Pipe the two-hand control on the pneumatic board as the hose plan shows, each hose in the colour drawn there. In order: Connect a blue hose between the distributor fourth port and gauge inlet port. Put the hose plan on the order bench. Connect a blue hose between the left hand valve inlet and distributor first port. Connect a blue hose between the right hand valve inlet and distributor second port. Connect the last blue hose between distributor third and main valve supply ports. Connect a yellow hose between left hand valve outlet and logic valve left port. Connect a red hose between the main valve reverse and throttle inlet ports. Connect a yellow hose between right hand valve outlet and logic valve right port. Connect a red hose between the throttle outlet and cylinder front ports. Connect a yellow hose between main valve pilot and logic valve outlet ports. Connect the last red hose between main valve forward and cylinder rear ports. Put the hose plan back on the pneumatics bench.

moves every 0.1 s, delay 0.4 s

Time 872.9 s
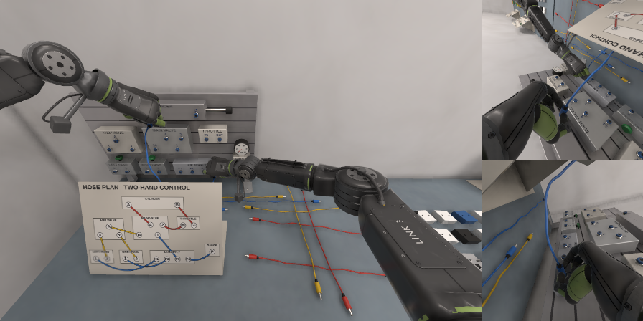C538 R475616379477574564404474495003t519534607i519557608m507545563r490543556l479542551e569566310 L438551363482569570404474500003t517468607i519444608m507455563r490457556l478458551e386526269 E500537

hold
hold
hold
R502500496
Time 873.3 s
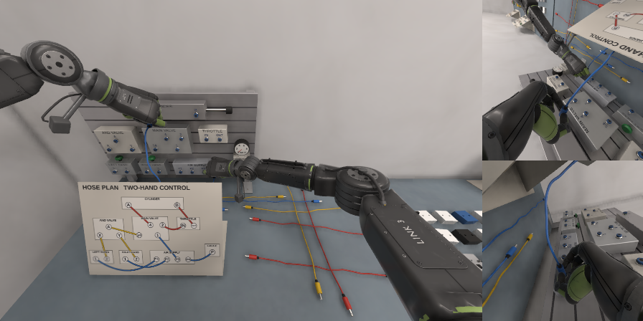C538 R475616379477574564404474496002t518534607i518557608m507545563r490543556l479542551e570566309 L438551363482569570404474500003t517468607i519444608m507455563r490457556l478458551e386526268 E500537

hold
hold
R502499496
hold
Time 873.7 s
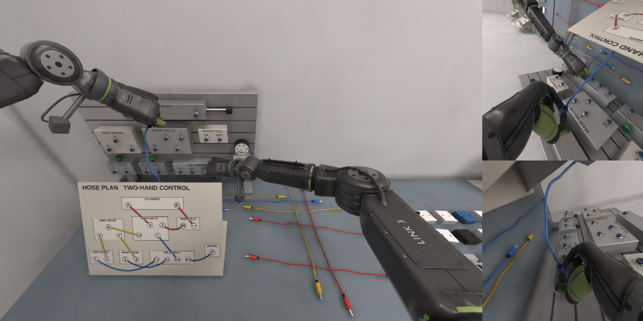C538 R475616378477574564404474496002t517534607i518558608m507545563r490543556l479542551e570566309 L438551362481569570404474500003t517468607i519444608m507455563r490457556l478458551e386526268 E500537

hold
R502499497t501514492i503485490
R502499498t500505497i501495497
Rt500499500i500501500
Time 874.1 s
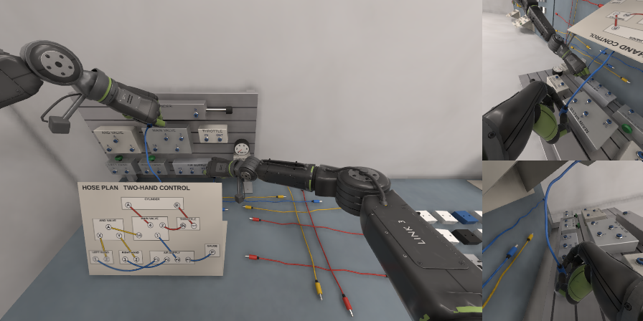C538 R475616378477574564404474496002t517534607i518558609m507545563r490543556l479542551e571566309 L438551362482569570404474500003t517468607i519444608m507455563r490457556l478458551e386526268 E500537

Rt500496500i499503500
Rt500494501i499505500
Rt501492501i499509499m500499505r500498504l500498502
Rt501496500i499509498m500498507r500499504l501497503
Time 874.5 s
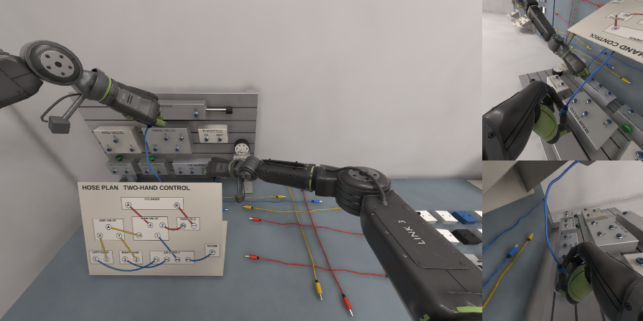C538 R475616378477574564404474496002t516534606i519558609m507545563r490543556l479542551e571566309 L438551362482569570404474500003t517468607i519444608m507455563r490457556l478458551e386526268 E500537

Ri500504499m500499508r500498507l500499504
Rm500500506l500499503
Ri500498500m500500505r500500504
R500498497r500500502l500500502
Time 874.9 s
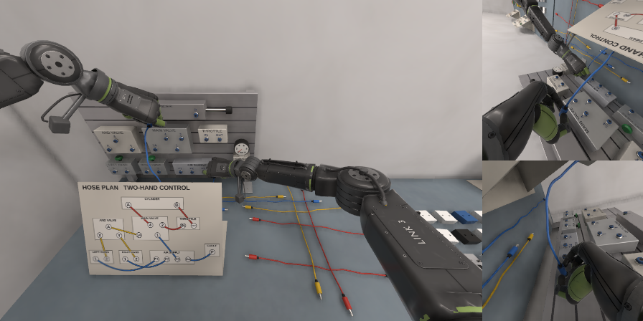C538 R475617378477574564404474496008t516530607i518562609m507545563r490543556l479542551e570566309 L438551363481569570404474500003t517468607i519444608m507455563r490457556l478458551e386526268 E500537

Rr500500502l500500502
R500498497
Rr500500502l500500502
Rl501500502
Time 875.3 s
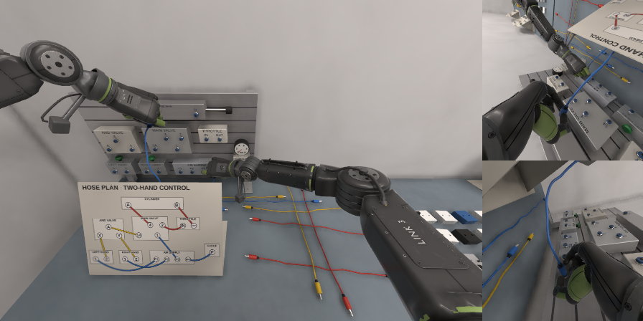C538 R475617378477574564404474496013t517527606i517568608m507544572r490541563l478539556e570566309 L438551362481569570404474500003t517468607i519444608m507455563r490457556l478458551e386526268 E500537

R501499497
hold
hold
hold
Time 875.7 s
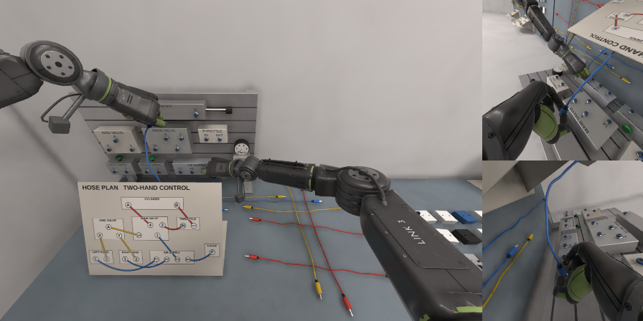C538 R475616378477574564404474496013t517527606i517567608m507543574r490541565l478539558e570566309 L438551362481569570404474500003t517468607i519444608m507455563r490457556l478458551e386526268 E500537

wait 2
R502493496 Le502504502
R504487494
R507481491
R510475491
